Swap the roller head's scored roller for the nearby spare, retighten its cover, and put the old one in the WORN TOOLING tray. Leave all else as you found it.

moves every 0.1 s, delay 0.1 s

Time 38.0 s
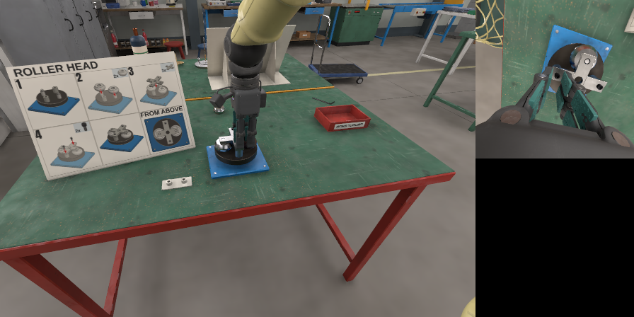C540 R505586372500600500481500598019e545457283

hold
hold
hold
R500500501500493500500e511501505
R499500503500471500500
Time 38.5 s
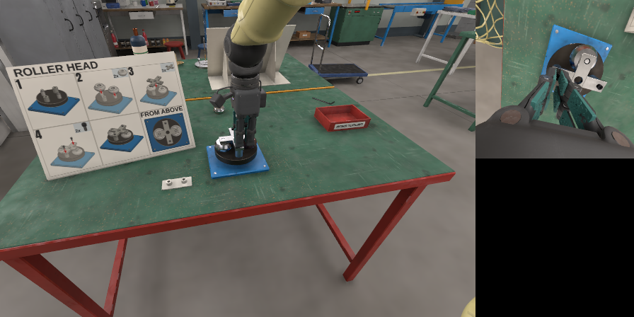C540 R505586372500600500481500598008e545457283

R497500506500451500500
R495500506500444501500e551513530
R494501505500443501500e552517532
R493501504499442501500e549521531
R493501503499442501500e545523531
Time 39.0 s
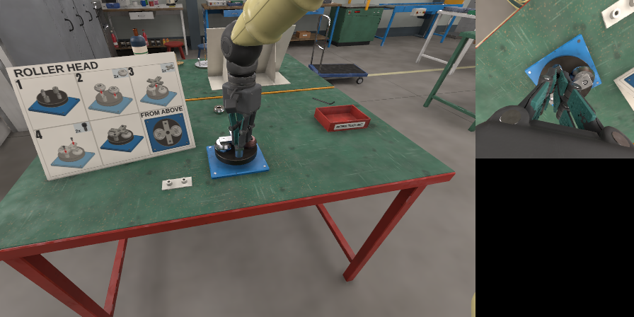C540 R503586374501600500414501551008e565462295

R492501501500443502500e542524529
R492501500500443502500e539526528
R492501498500442501500e536528527
R493501497499443501500e533528526
R494501495499443501500e530529525
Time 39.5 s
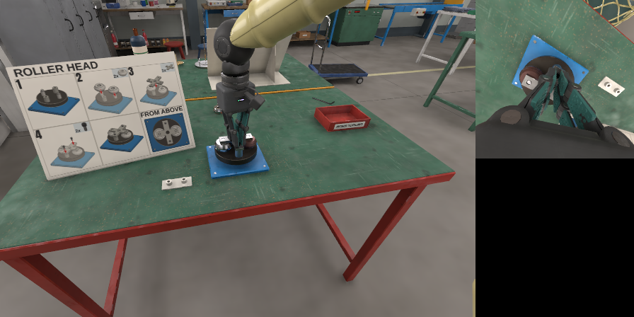C540 R500586374501600500415501447008e586475310

R495501494499442502500e529529523
R496501493499442502500e527529521
R498501493499442501500e525530520
R499501493499442501500e524530518
R500501493499443501500e522529517
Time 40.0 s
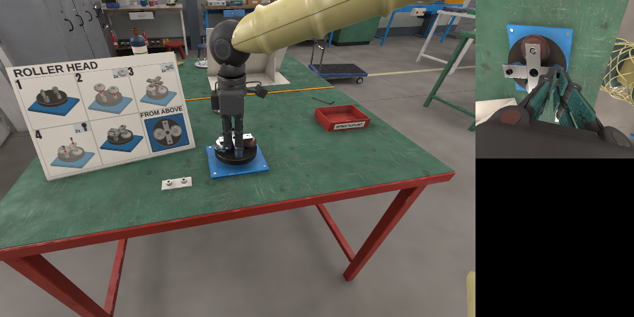C540 R498586371501600500508500400008e600489321

R502500494499444501500e521528515
R503500495499445501500e520527513
R504500496499445501500e518526512
R505500497499445500500e516526512
R505500498500445500500e515525510
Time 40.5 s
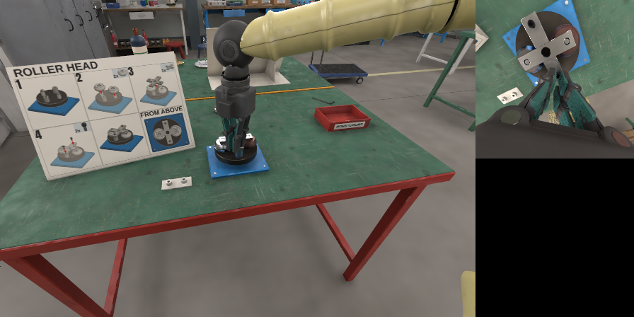C540 R500586368500600500590500457008e611504328

R506500499500447500500e514523508
R505500501499447500500e512523509
R505500502499448500500e510522509
R503500502500462500500
R501501501500483500500
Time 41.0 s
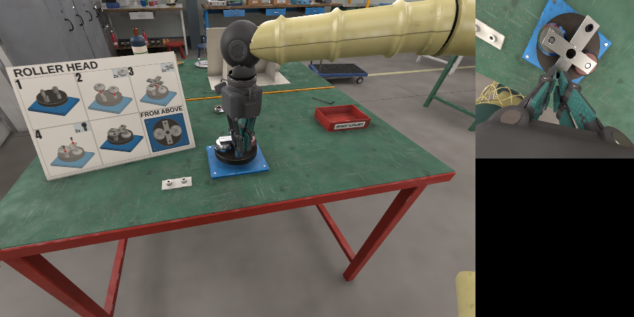C540 R504586368500600500584500554008e618516333

hold
hold
R499501499500500500514
R499501499500500500511
hold
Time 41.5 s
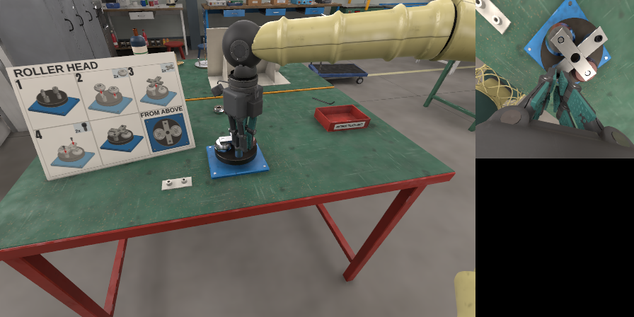C540 R504586369500600500575500566008e619518334

R500500500
R499499499500506500500
R497499498500525500500
R495500497500543500500e492484494
R493499498500551500500e490482494
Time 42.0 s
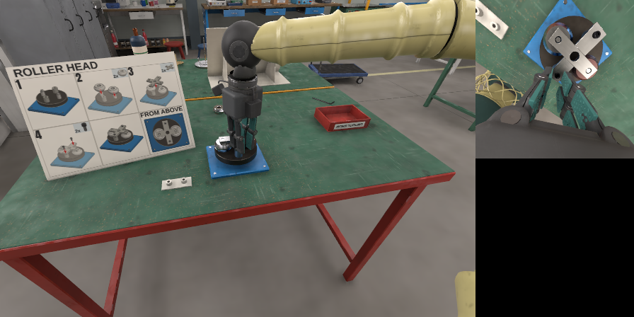C540 R504586368500600500585500553019e618516333

R493499499500552500500e488479492
R493499500500553500500e487477491
R493499500500554500500e486476490
R494499502500554500500e485475489
R494500503500554500500e484476489
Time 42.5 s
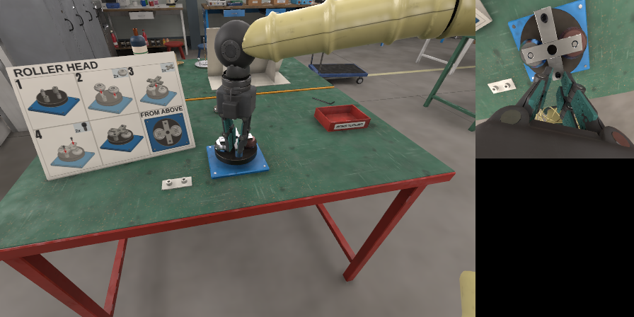C540 R500586368500600500591500458019e611504329

R495499505500555500500e482475488
R496499506500556500500e481474486
R498499507500558500500e480473484
R500500507500557500500e479474483
R501500507500557499500e477473482
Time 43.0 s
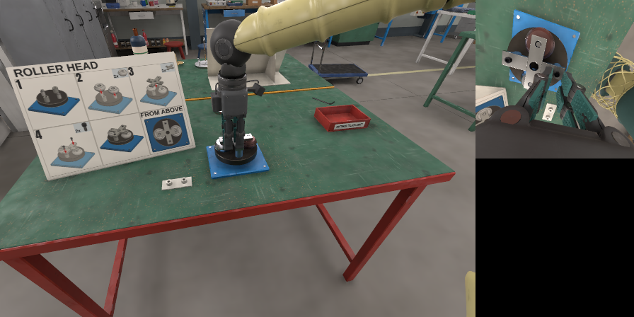C540 R498586371500600499508500400019e601490322

R502500506500557499500e475473480
R503499506501558500500e475473478
R505499505501557500500e473474477
R506499504500556500500e470474476
R506500502500557500500e468475474
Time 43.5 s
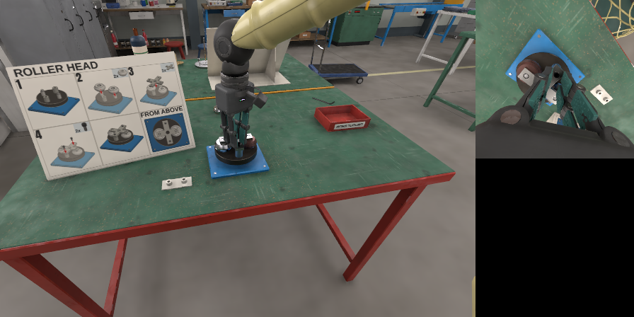C540 R500586374500600500415500447019e587476311

R507499500500557499500e465475473
R508499499500557499500e462477472
R507499498500558500500e459478471
R506500496500557500500e456481471
R505500495500557499500e453484471
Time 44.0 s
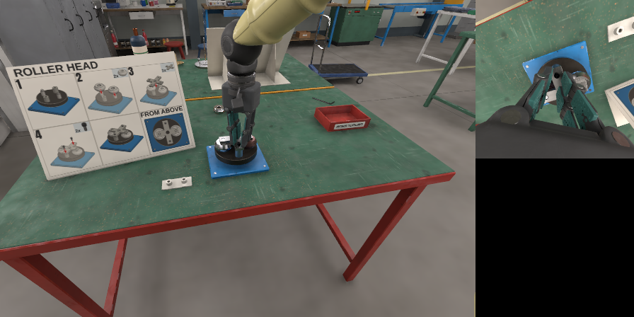C540 R503586374500600500414500551019e568463296

R503500494500557499500e450487471
R502500495500543500500e461491478
R501499498501521500500e482496489
R501500500
hold
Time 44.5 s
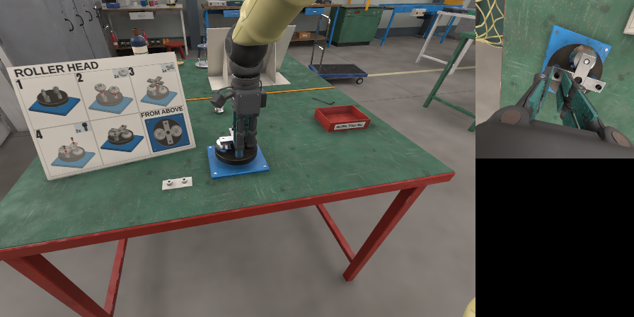C540 R505586372500600500481500598019e547457284

hold
hold
R500500500500500500481
hold
hold
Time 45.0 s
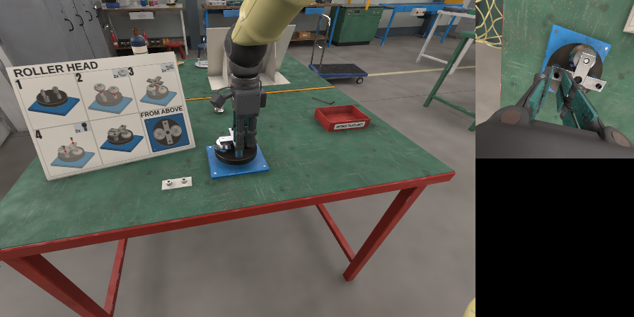C540 R505586372500600500481500598018e547457284

hold
R499499501500496500500
R499500503500475500500
R497500505500454500500
R496500506499444501500e550514530
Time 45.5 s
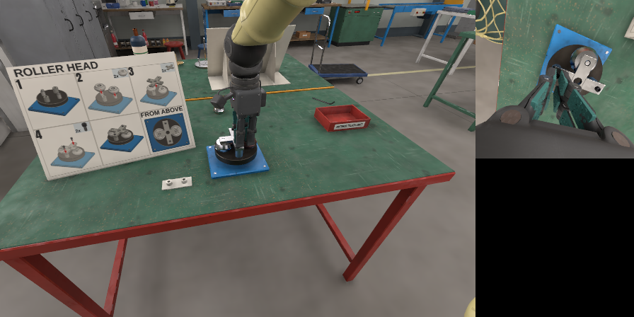C540 R505586373501600500466500594008e551458286

R495500505499443501500e552518532
R493500504500442501500e549521531
R492500502500443501500e545523530
R492500501500443501500e542524529
R493500499499442502500e539526528
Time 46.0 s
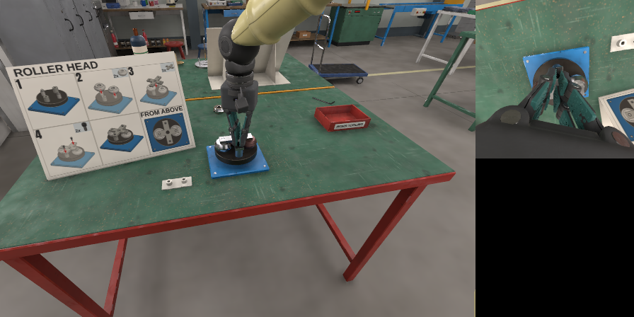C540 R502585375501600500401501515008e575467302

R493500498499443502500e536528527
R494501496500443501500e533529526
R494500494500442501500e530529524
R495501493499443501500e527528523
R496501492499443501500e526529521
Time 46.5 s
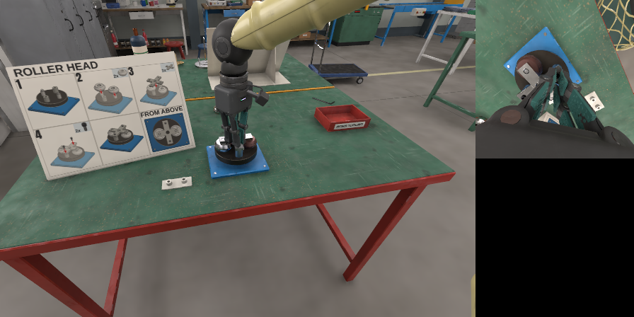C540 R499585373501600501442501419008e593481315

R498501491499443501500e524529520
R499500492499443500500e523529518
R501500492499442500500e521529517
R502500493499444501500e520528515
R504500494499446501500e519526513
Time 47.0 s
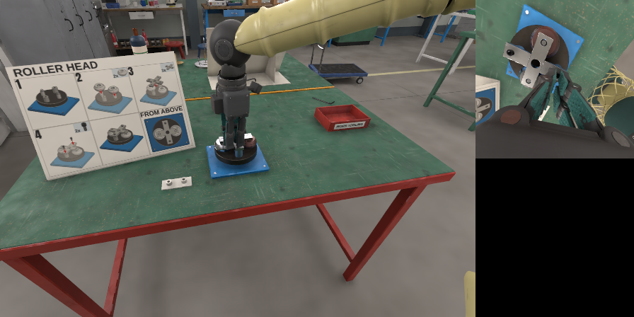C540 R499585369501600501545501411008e605496325

R505500496499445500500e517526512
R505500497499445500500e515526511
R506500498499446500500e514525510
R506500500500448500500e513523509
R506500501500448500500e511522509
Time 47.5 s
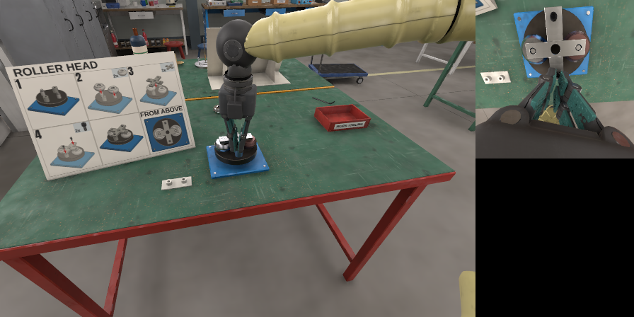C540 R502585368500600500600500494008e614509331

R505501502500448500500e509521509
R504501503500458500500e507518507
R502501501500478500500
hold
hold
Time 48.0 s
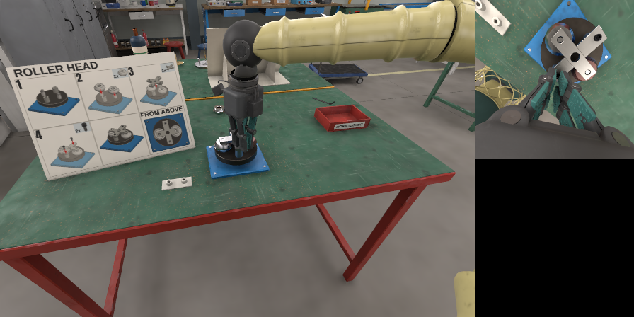C540 R504585368499600500575500566008e619519334

R499501500500501499514
R499501500500501499511
hold
hold
R500499499500502500500
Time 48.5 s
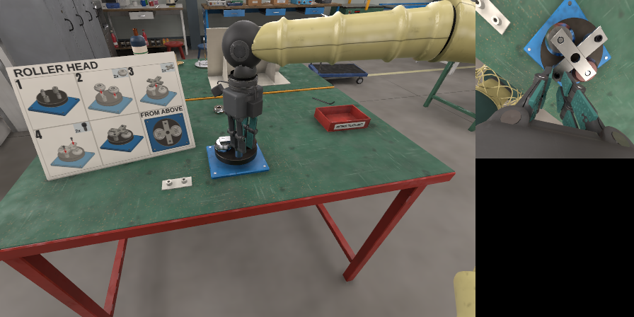C540 R504586369500600500575500566019e619519334

R498499498500517500500
R495500497500535500500
R493500497500544500500e492483494
R493499498500546500500e491484494
R495500499500546500500e491482493
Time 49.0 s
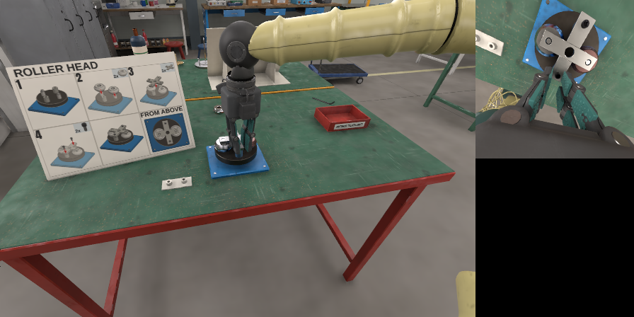C540 R503586368500600500596500527019e616513332

R495500500500544500500e490481493
R496499500500528500500
R499499500500510500500
R500500500
hold
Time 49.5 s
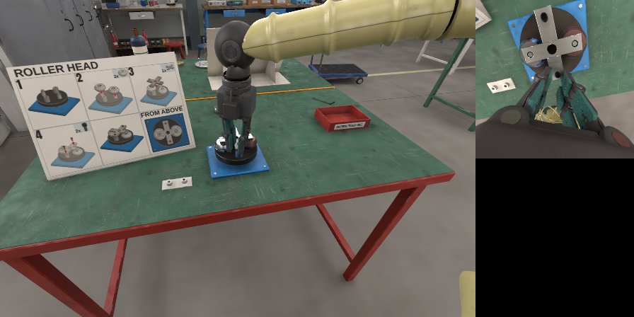C540 R501586368500600500595500468019e613506330

R499500500
hold
R500500500500500500481
hold
hold
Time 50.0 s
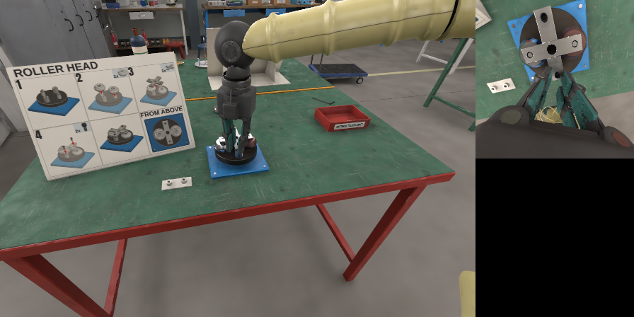C540 R500586368500600500595500468018e612506330

hold
hold
R499498500
R501497499500491500500
R503498499500472500500
R505498500501458500500e511519507
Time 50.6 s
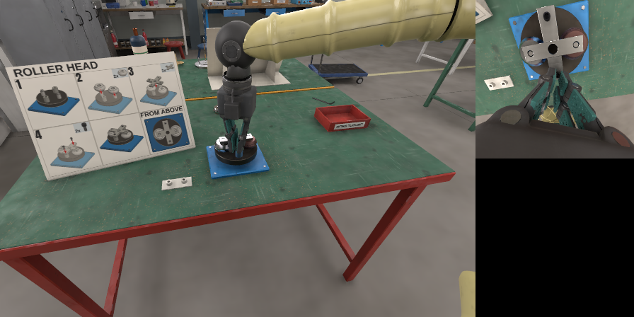C540 R501586367500600499598500479008e613507330

R505498501500454500500e512522508
R505498502500454500500e511520507
R505498503500453501500e510518506
R504499503500462500500e507514505
R502501501500481500500
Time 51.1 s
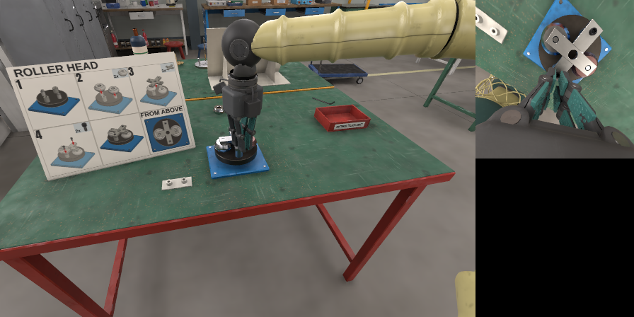C540 R504585368500600500580500560008e619517333

R499500500500495500500
R499499500
hold
R500500500500500500514
R500500499500500500511
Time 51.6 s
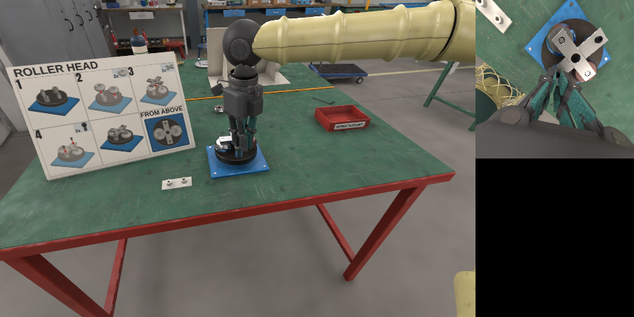C540 R504585369500600500574500567008e619519334

hold
hold
R500498500
R500494500
R498492501500510500500
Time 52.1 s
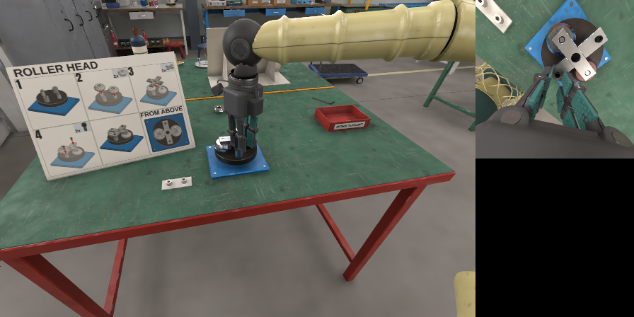C540 R504585368500600500574500567019e619519334

R495494502500532500500e493486496
R492497504500548500500e488481495
R491500506500553500500e485479495
R491500508500554500500e483479494
R491499509500556500500e482477493
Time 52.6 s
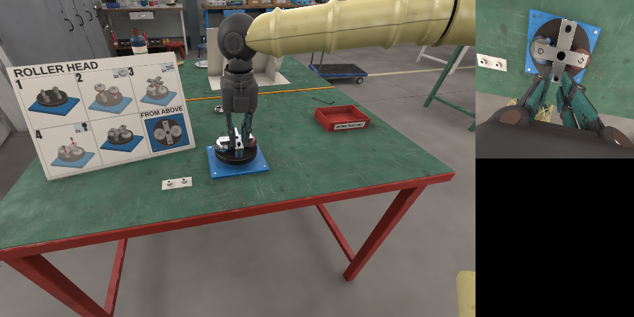C540 R501583371500600500600500502019e615511332

R491499510500556500500e481477493
R491498512500556500500e480476493
R492499513501556500500e479477492
R493500514501557499500e477477491
R495500515500556500500e476477490
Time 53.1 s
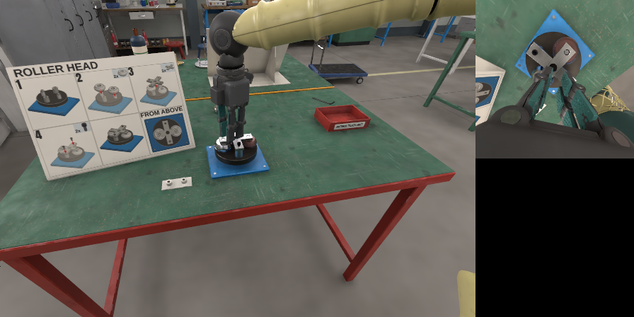C540 R497583377500600500549500413019e604498328

R497499516500556500500e477477489
R499499515500557500500e477477488
R501499515501557500500e476477486
R502499514501556500500e475477485
R503500513500556500500e473478485
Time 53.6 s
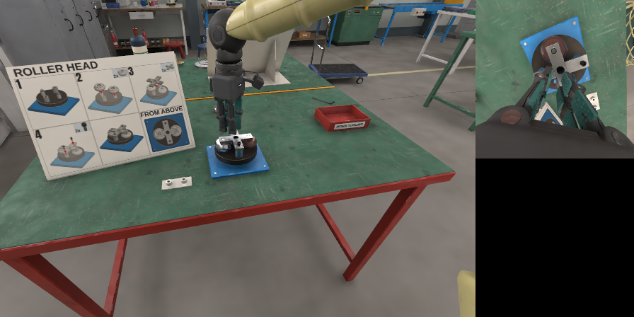C540 R496583386500600500447500415019e591486322

R503500512500557500500e471478485
R504499512500556499500e469479483
R505499510500556499500e467479482
R504500508501556500500e465480481
R504499507501556500500e463481481
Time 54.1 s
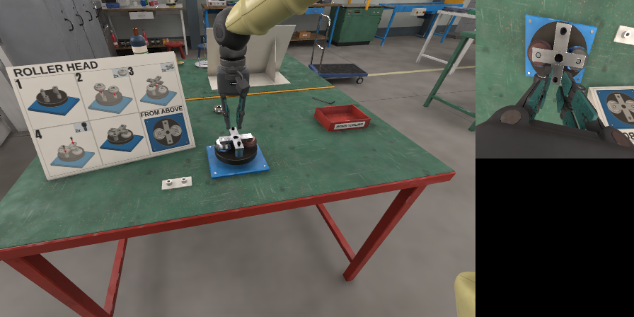C540 R498583392500600499400500506019e575475314

R505499505500556499500e461484481
R504500504500549500500e464487483
R502500502500528500500e479493490
hold
hold
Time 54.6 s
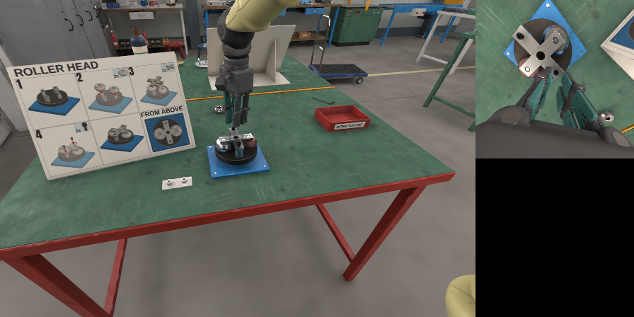C540 R500582394500600500434500575019e557467306

hold
R499500499
hold
R499500499
R499500499
hold
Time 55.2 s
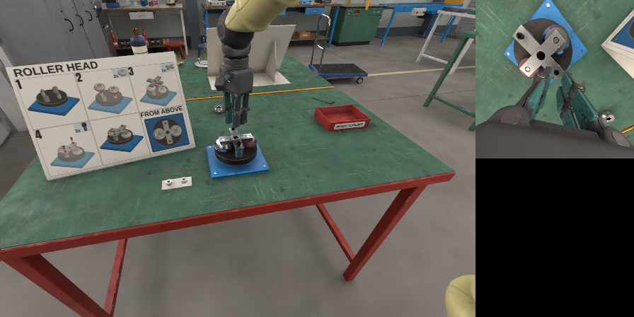C540 R500583394500600500433500575019e557467305

hold
R501500498500515500500
R502500497500530500500
R502500496501535500500e474492485
R502500496500535500500e474493485
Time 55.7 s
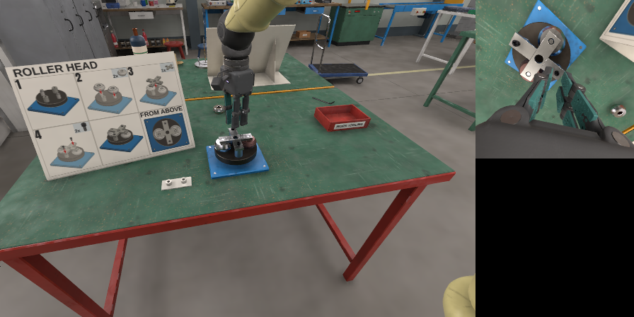C540 R500583393500600500451500587019e552465302

R503501496500535500500e472495485
R501500495500535499500e470496485
R500500495500535499500
R499501496500532500500
R499505497500520500500
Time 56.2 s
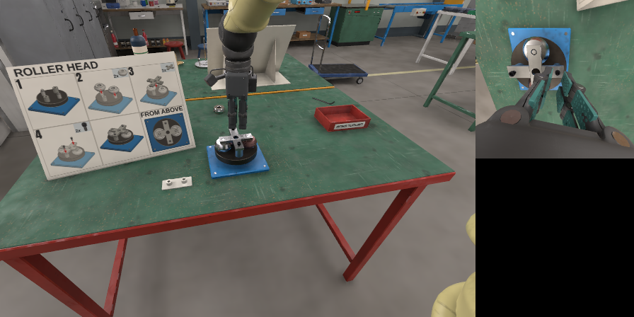C540 R501583391500600500516500599019e536462295

R500508499
R500508500
R500505500
hold
R500500500500500500481
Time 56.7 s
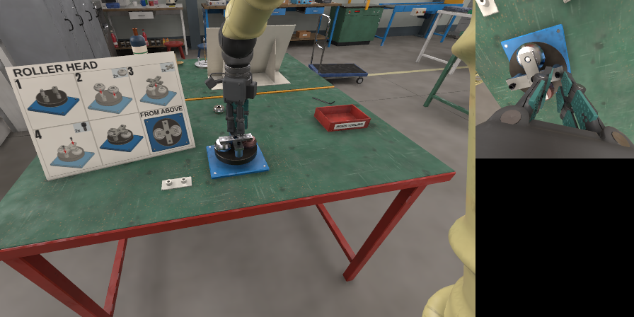C540 R501586390500600500533500594019e530463294

hold
hold
hold
R500499500500496500500
R500500502500476500500
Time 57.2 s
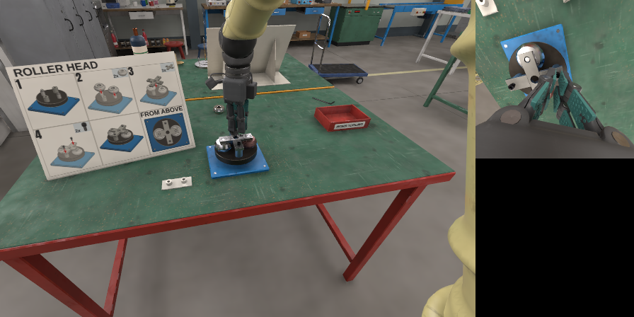C540 R501586391500600500534500594008e530463294

R500500505500455500500e542502519
R499500506500446501500e552506524
R498500506500444501500e551510526
R496500506500444501500e548513526
R495500505499444501500e545516526
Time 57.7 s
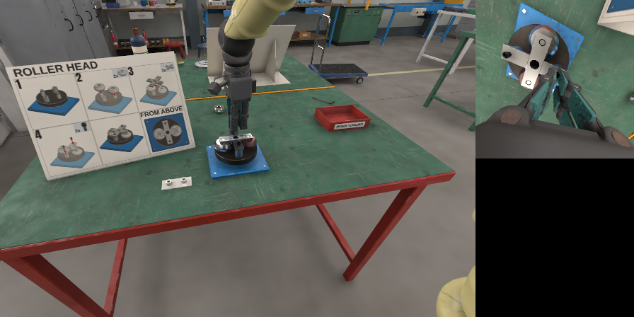C540 R501586393501600500458500591008e549466303

R494500504499444501500e542518525
R493500502500444501500e540520525
R492500501500445501500e537522524
R492501500499444501500e535524524
R493501498499444501500e533524523
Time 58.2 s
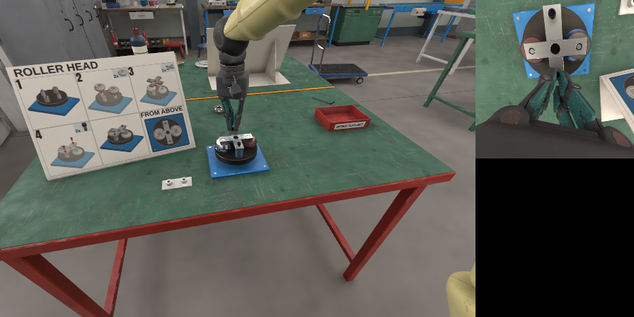C540 R498586395501600501400501508008e570475316

R493500497499445502500e530524521
R494500495499444501500e528525519
R495500494499444501500e527525518
R496500494499445501500e525525517
R498500493499445501500e523525516
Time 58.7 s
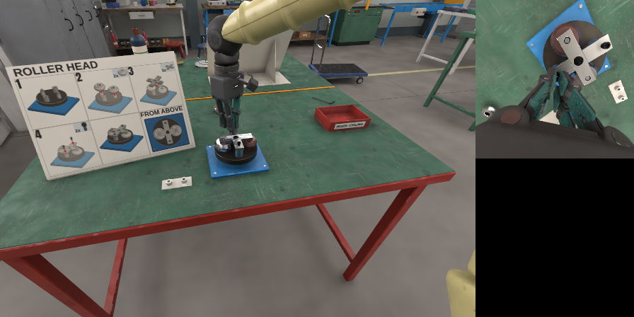C540 R495586394501600501445501416008e585488326

R499500493499445501500e523525514
R501501493499445501500e521525514
R502501493499445500500e520524513
R503501493499444500500e519524511
R505501495499445500500e519524510
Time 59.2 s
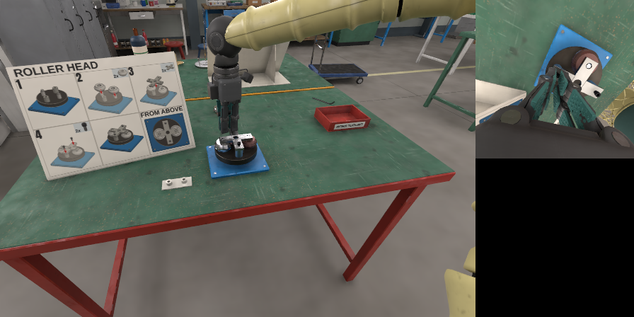C540 R494586390500600500545500411008e597500334

R505501496499447500500e517523509
R506501497499446500500e516522509
R506500498499448500500e515522508
R504500499499465500500
R501500500500486500500
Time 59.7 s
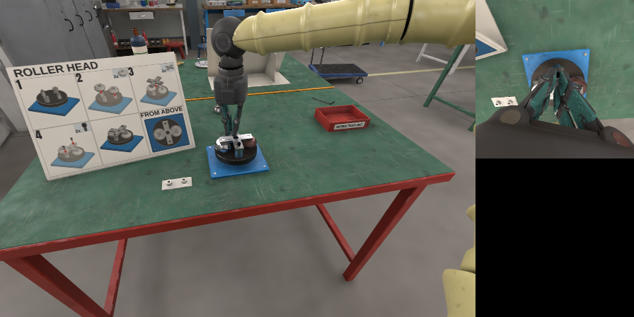C540 R497586388500600500600500492008e606513338

hold
R500501500500500500500
hold
R500501500500500500514
R499501500500500500511
hold
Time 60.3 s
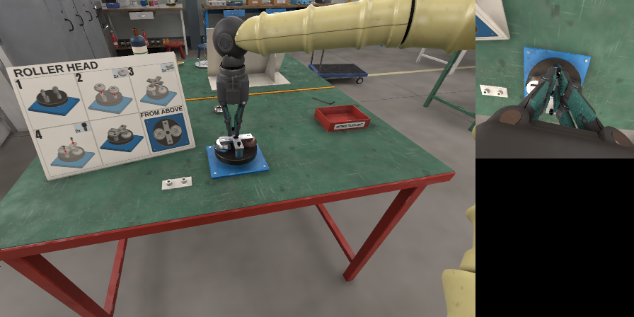C540 R498586388500600500600500504009e607514339

hold
R500499499500502500500
R498499500500518500500
R494499500500539500500
R492500501500550500500e486481494
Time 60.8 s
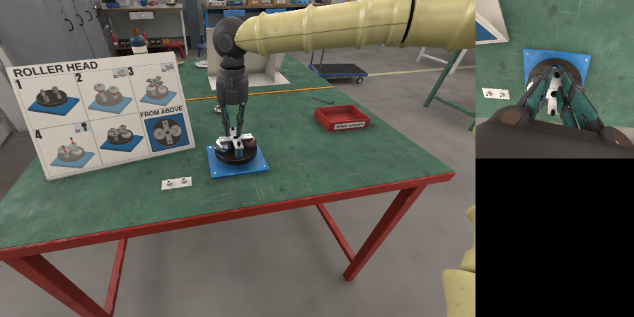C540 R497587388500600500600500493019e606512338

R493500503500554500500e485481494
R495500505500554500500e484479492
R495498505500555500500e482477490
R496499505500556500500e482477489
R499500506500556500500e482477488
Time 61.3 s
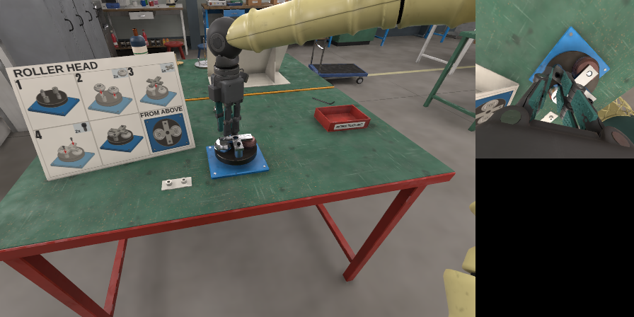C540 R494587390500600500548500412019e597501334

R501500507500557500500e481477487
R501499507500557500500e480477486
R502499506500558500500e478476484
R504499505500558499500e477476482
R505499504500557499500e475476482
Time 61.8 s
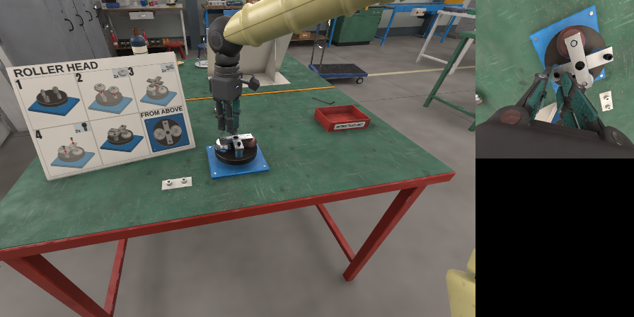C540 R495587393499600500445499416019e586488327

R505499504501556500500e474476481
R506499503501557500500e472476479
R507499500500557500500e470477478
R507499499500557500500e468478477
R507499498500557500500e465479476
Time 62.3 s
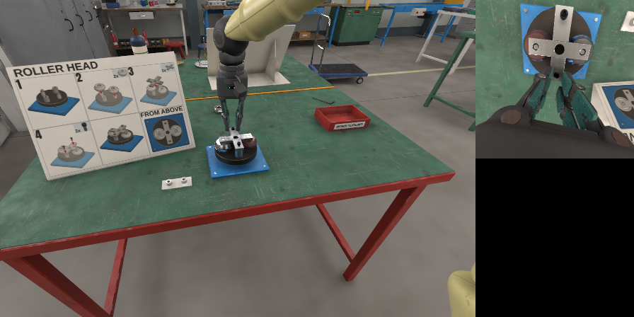C540 R498586395500600500400500510019e571475316

R506500496500557499500e462481476
R505500494500557499500
R503499494500557500500
R502498493500558500500e454488475
R501499493500558500500e452492476
